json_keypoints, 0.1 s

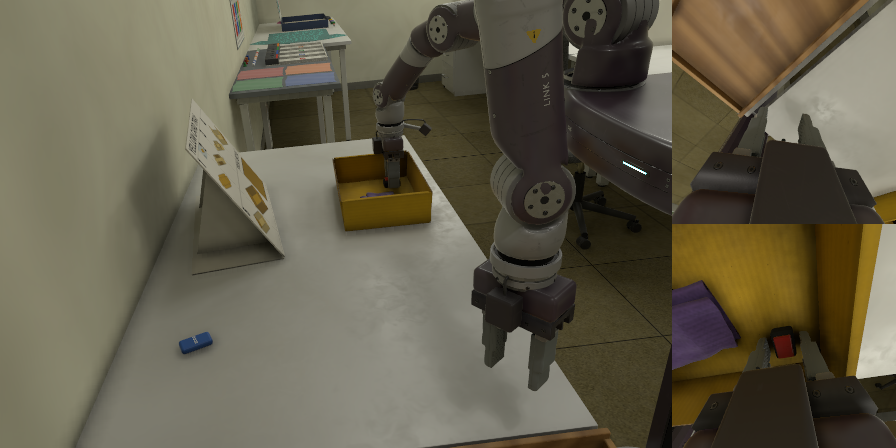R 322 -657 21, 0 0 -100, -2 -100 0, 44. L 320 169 119, 0 0 -100, 61 -79 0, 46. Base. Camera 531 629 556, -4 -89 -45, -99 8 -8
{"right": {"points": [321.6, -657.1, 141.4, 322.3, -624.8, 21.4, 321.0, -689.1, 21.4]}, "left": {"points": [320.6, 168.8, 239.2, 340.1, 143.2, 119.1, 300.3, 195.3, 119.4]}, "base": [0.0, 0.0, 0.000]}

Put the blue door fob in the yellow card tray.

{"right": {"points": [321.6, -657.0, 143.8, 322.3, -624.8, 23.8, 321.0, -689.1, 23.8]}, "left": {"points": [320.5, 169.1, 239.2, 340.0, 143.4, 119.1, 300.3, 195.5, 119.3]}, "base": [0.0, 0.1, 0.000]}
